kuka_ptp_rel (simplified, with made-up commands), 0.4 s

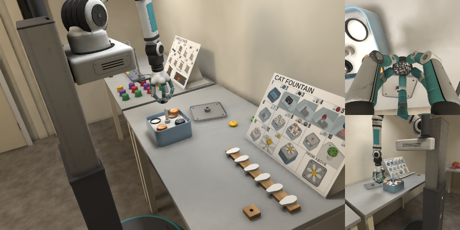R joints -35 53 122 1 5 13, 373 224 129, 0 0 -100, 93 37 0, 38, tips 0 -26 146, 24 -8 146, 16 22 146, -16 23 146, -26 -8 146. Torso joints 930. Base. Camera -122 -983 686, 36 82 -45, 87 -46 -14

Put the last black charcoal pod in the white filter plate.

PTP_REL {A1 -0.41, A2 -1.25, A3 11.58, A4 -2.43, A5 -10.32, A6 2.83}
GRIP(23.1)
